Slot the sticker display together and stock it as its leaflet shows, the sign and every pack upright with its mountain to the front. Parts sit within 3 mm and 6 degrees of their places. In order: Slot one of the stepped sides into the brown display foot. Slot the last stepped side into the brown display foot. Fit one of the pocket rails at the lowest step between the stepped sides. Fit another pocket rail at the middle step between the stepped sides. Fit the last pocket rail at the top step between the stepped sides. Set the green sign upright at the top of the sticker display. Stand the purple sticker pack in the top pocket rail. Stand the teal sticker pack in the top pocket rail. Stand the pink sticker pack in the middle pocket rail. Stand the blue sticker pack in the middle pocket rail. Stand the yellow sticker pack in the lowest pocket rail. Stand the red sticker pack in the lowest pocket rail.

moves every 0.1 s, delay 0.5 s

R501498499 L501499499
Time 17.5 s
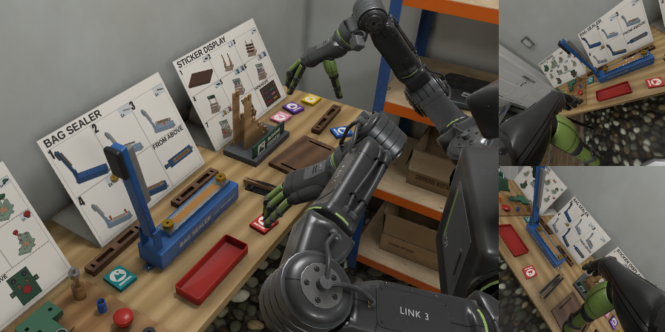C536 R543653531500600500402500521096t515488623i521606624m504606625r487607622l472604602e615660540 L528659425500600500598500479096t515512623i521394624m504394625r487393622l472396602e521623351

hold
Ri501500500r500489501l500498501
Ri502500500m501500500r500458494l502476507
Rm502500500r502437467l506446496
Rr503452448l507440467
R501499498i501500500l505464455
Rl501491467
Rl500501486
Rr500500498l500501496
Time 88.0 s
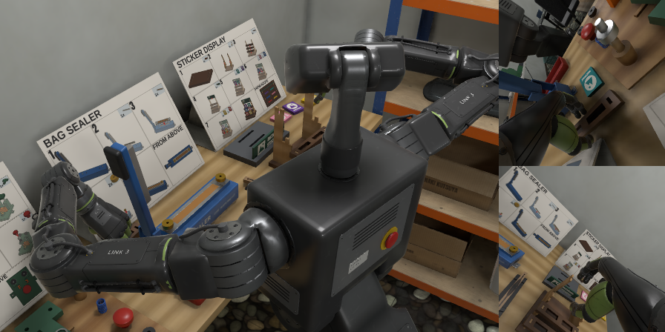C536 R542666552487597521418477553044t515517624i524577625m506576625r490540566l479539559e642634511 L423730478506594533416487552040t515481624i523426625m506426625r490459566l478461560e423672408

Lt504463484i498520494m499518493r500500497
Lr500500497l501500497
Lt504465484i498521493m499519492r500500497
Li498521493r500500497l500500498
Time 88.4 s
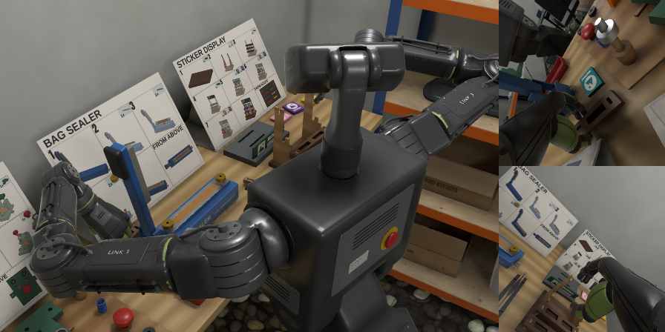C536 R542666552487597521418477553044t515517624i524577625m506576625r490540566l479539559e642634511 L423730478506594533416487552032t515476624i523430625m506429625r490459566l478461560e423672408

Lr500500497l500500498
Ll500500498
L500498499r500499497l500499498
L500491499
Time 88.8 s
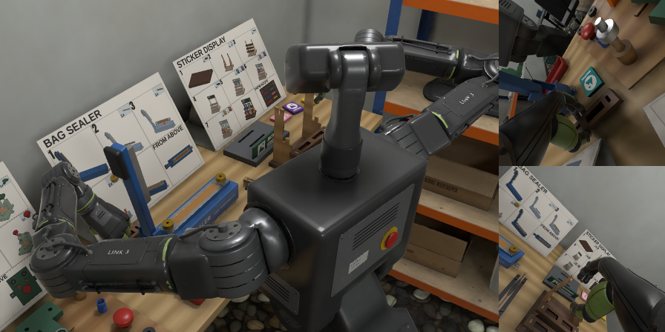C536 R542666552487597520418477553044t515517624i524577625m506576625r490540566l479539559e642634511 L423730478506594533416487552024t515470623i523431625m505432624r490460562l479461556e423672408

L500484498
L500481498r500499499l500499499
L500483499
L500489499
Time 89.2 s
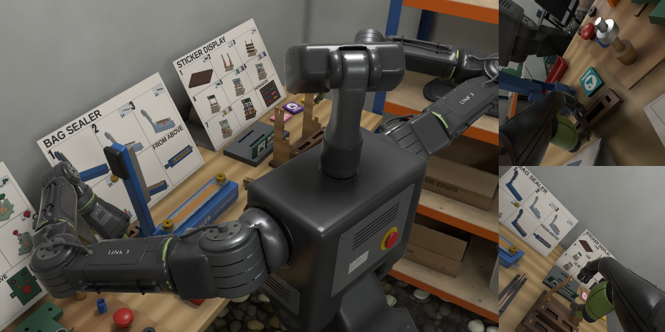C536 R542666552487597521418477553044t515517624i524577625m506576625r490540566l479539559e642634511 L423730478506594533416487552024t515471624i524431625m506432624r490460559l479460553e423672408

Lr499499499l500499499
hold
hold
L499484501502500502500
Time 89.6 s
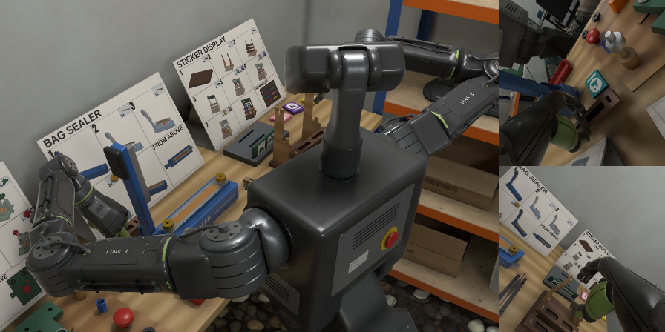C536 R541666552487597520418477553044t515517624i524577625m506576625r490540566l479539559e642634511 L423724478506594533416487552024t515471624i524431625m506432624r490458557l478459552e422670408

L497467502503499505500
L497455501504499507500e494478493
L498450501505500508500e494474493
L500446501505500509500
L503445501505499509500
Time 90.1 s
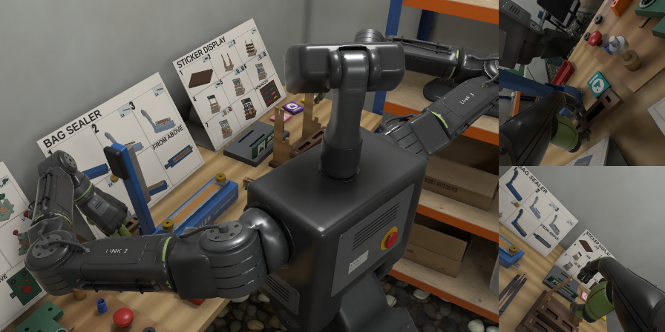C536 R541666552487597521418477553044t515517624i524577625m506576625r490540566l479539559e642634511 L423722478506594533416487552024t515471624i524431625m506432624r490458556l478458551e422669408

L504446503505499509500
L506448506505500509500
L509448508506500509500
L512448508506500509500e502471508
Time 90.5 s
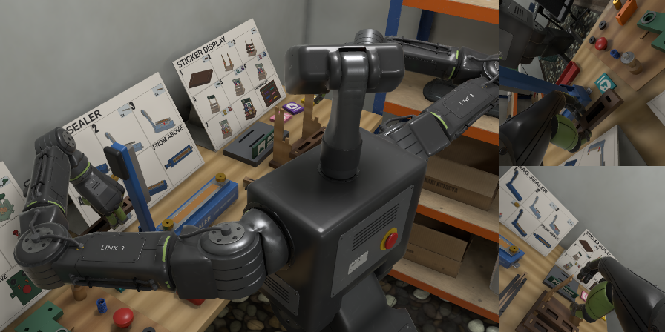C536 R542666552487597520418478553044t515517624i524577625m506576625r490540566l479539559e642635511 L421705479496592539417476550024t515471624i524431625m506432624r490458556l478458551e419661405

Re500498500 L517450510505500510500e505463508
L523452513505500510500e507463512
L529458515505500509500e510472518
L534459517505501509500e512472522
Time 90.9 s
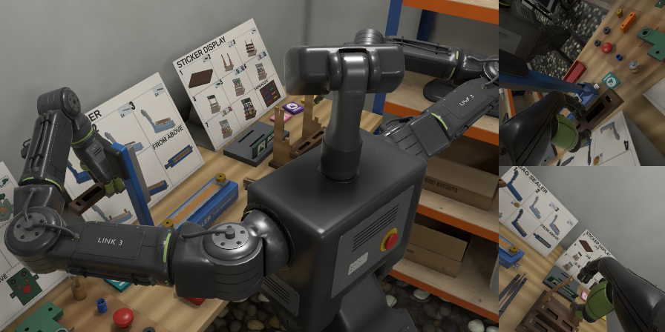C536 R541666552487597520418478553044t515517624i524577625m506576625r490540566l479539559e641635511 L422681481483587546421460547024t515470624i524431625m506432624r490458556l478458551e419651405

L539468517503501508500e515468521
L543472518503501507500e518468521
L546480516502502505500e519477525
L548485514e520482527
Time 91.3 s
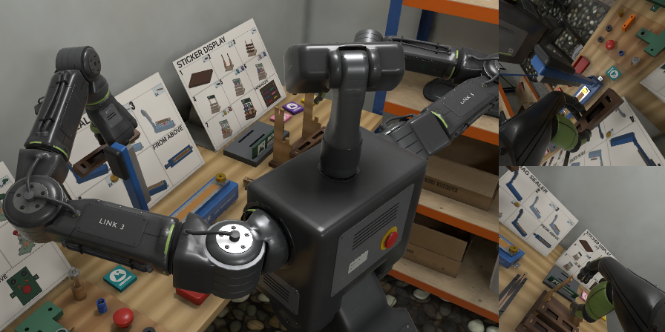C536 R541666552487597520418478553044t515517624i524577625m506576625r490540566l479539559e642634511 L429660486471580552428446543024t515470624i524431625m506432624r490458556l478458551e421637409

L550489513499502501500e521484529
L550493512497503500500e524487530
L551496510496504498500e525487528
L551499507495504497500e527484522
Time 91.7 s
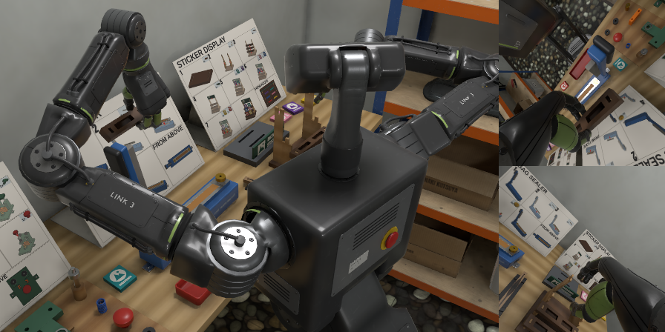C536 R542666552487597521418478553044t515517624i524577625m506576625r490540566l479539559e642634511 L445645495462573557436435541024t515470624i524431625m506432624r490458556l478458551e427624418

L551500504495504495500e527485520
L550502503494503494500e526493522
L549502502493503492500e525499524
L546503501494503492500
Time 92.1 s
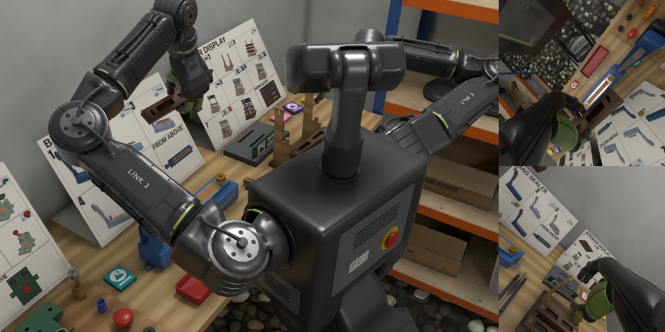C536 R542666552487597521418477553044t515517624i524577625m506576625r490540566l479539559e642634511 L467640502462573557439434544024t515470624i524431625m506432624r490458556l478458551e437616431

L538503499495503493500
L527503498496502494500e514499510
L514501498e508496504
hold
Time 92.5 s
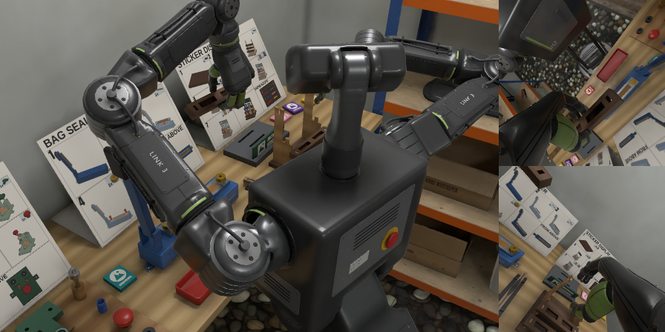C536 R542666552487597521418477553044t515517624i524577625m506576625r490540566l479539559e641634511 L490641504470580552438442553024t515470624i524432625m506432624r490458556l478458551e449611441

hold
hold
hold
hold
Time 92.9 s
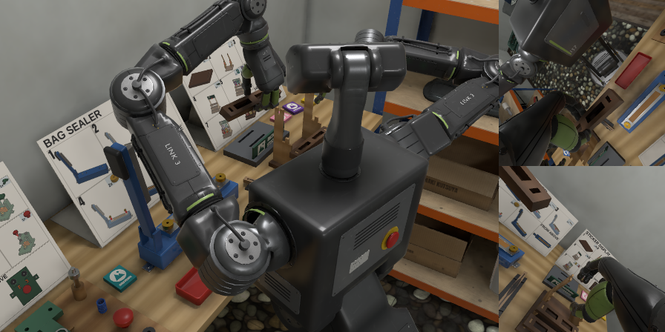C536 R542666552487597520418477553044t515517624i524577625m506576625r490540566l479539559e641635512 L507643505480587545434454560024t515470624i524432625m506432624r490458556l478458551e456612448

B502498500
B507491500
B514481500
L501500503499500500500 B521471501
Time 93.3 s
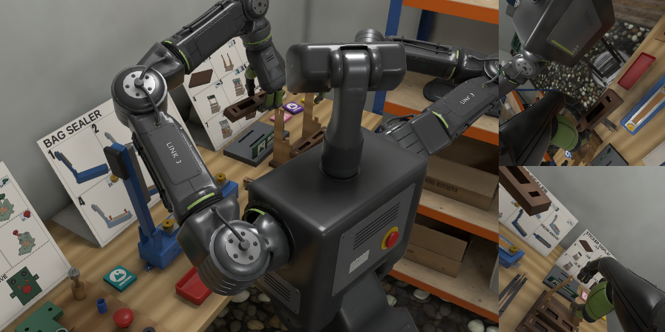C536 R542666552487597520418477553044t515517624i524577625m506576625r490540566l479539559e641634512 L508643505481587545434455560024t515470624i524432625m506432624r490458556l478458551e457611448

L501501506i497522493m500518493r500499500 B527463501
B533456501
B536451501
B538449501
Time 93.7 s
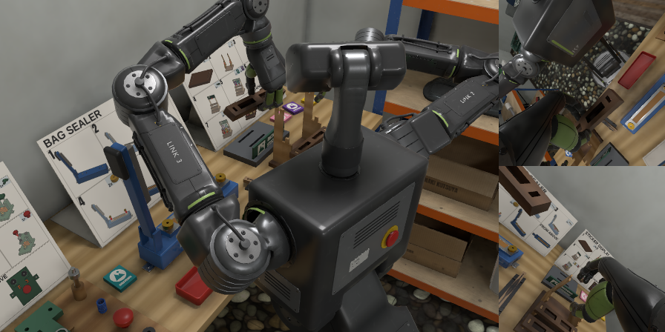C536 R542665554487597521418477553044t515517624i524577625m506576625r490540566l479539559e642634513 L509642507481587546434454560024t515470624i524432625m506432624r490458556l478458551e457611450

B538449501
B536450501
B534453501
B530460500
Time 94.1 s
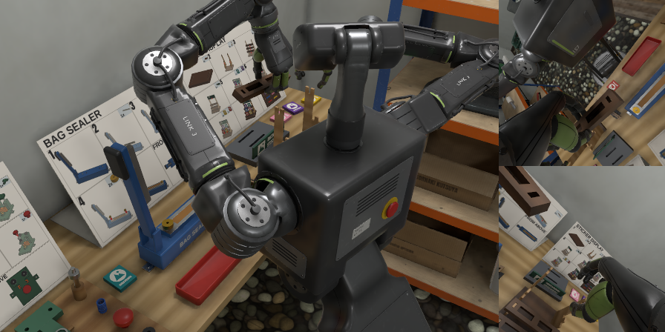C536 R546666576486597521418477553044t515517624i524577625m506576625r490540566l479539559e645634532 L513643528481587545434455560023t515470624i523432625m507432625r490457556l478458551e461611469

B525467500
B518475500
B511484501
hold
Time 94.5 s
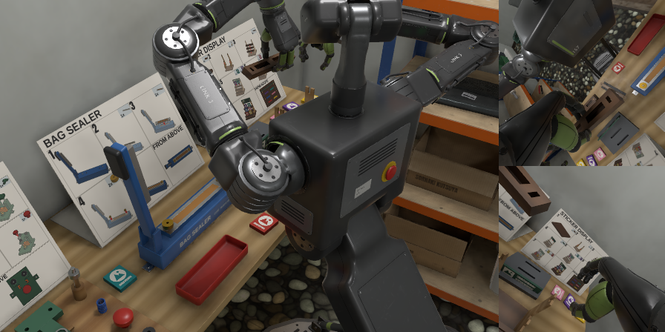C536 R551666603486597520418478552044t515517624i524577625m506576625r490540566l479539559e651634560 L518643556481588544434455560023t515471624i523432625m507432625r490457556l478458551e467611496

Lt504466485
hold
hold
hold
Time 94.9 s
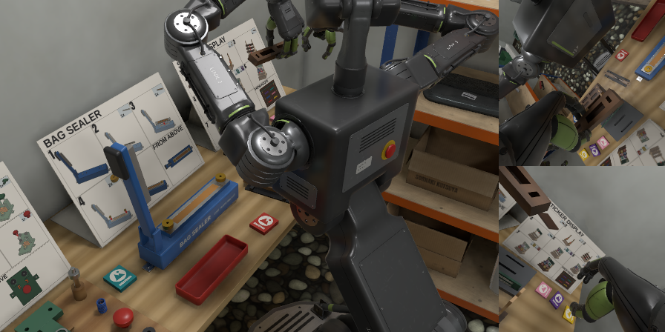C536 R554666619486597520418478552044t515517624i524577625m506576625r490540566l479539559e654634578 L521643572481588544434455560023t515471624i523432625m507432625r490457556l478458551e470611513

hold
hold
hold
hold
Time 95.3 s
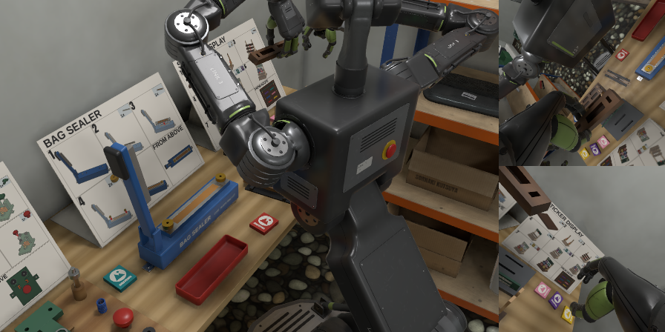C536 R554665619486597521418477552044t515517624i524577625m506576625r490540566l479539559e655634580 L521642571481587545434455560024t515471624i523432625m507432625r490457556l478458551e470611515

hold
L512504498498501497500e507496502
L525511499496502494500e513492503
L533519499494502491500e513499508
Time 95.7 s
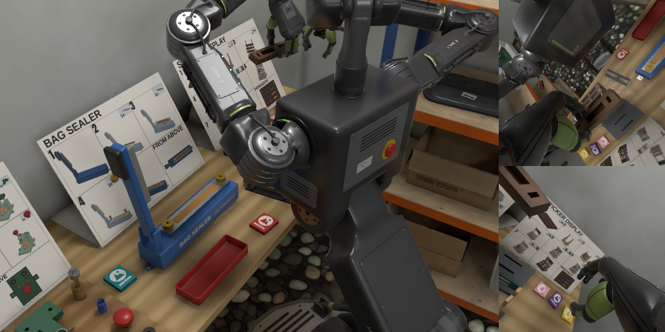C536 R555666620486597520418477552044t515517624i524577625m506576625r490540566l479539559e655634580 L522643573481588544434455560024t515471624i523432625m507432625r490457556l478458551e471611516

L535526499494501489500e509513514
L529535499494501489500e503524517
L522542500495500490500e498529516
L516546501496499491500e495531514
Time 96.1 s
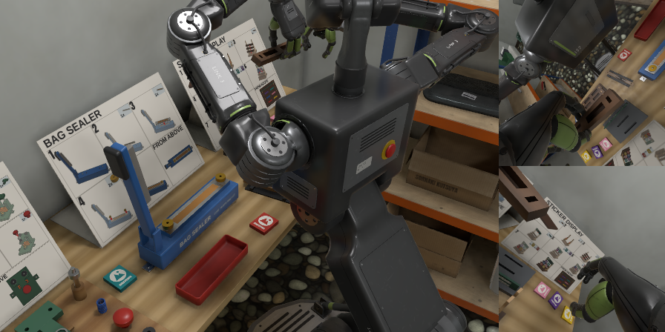C536 R554666620486597520418478552044t515517624i524577625m506576625r490540566l479539559e655634580 L525645572484589543433458561023t515471624i523432625m507432625r490457556l478458551e472610516

L511548502497498492500e494533511
L507549504498498493500e493538510
L503548505498498494500e494539508
L500548504499498494500e493536505
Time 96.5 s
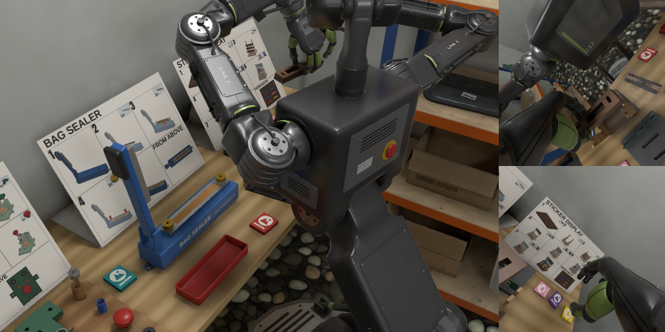C536 R555666620486597520418477552044t515517624i524577625m506576625r490540566l479539559e655635580 L540658572498594534429475566023t515471624i523432625m507432625r490457556l478458551e475615520

L497544503499498495500e494531502
L496534501
L496525501
L498511500e500512501
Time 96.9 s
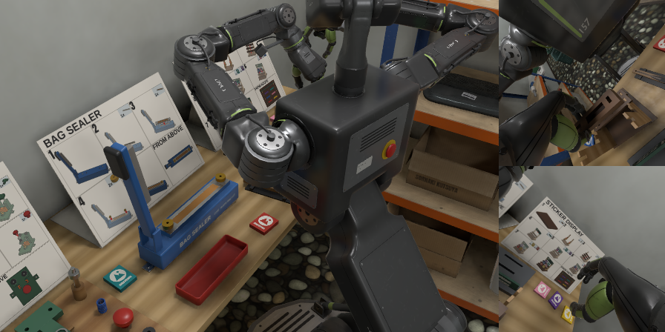C536 R555666620486597520418477552044t515517624i524577625m506576625r490540566l479539559e655634580 L544680574508595530425486564023t515471624i523432625m507432625r490457556l478458551e472629525

Re501496498 L499503499e500508501
Le501502501
hold
hold
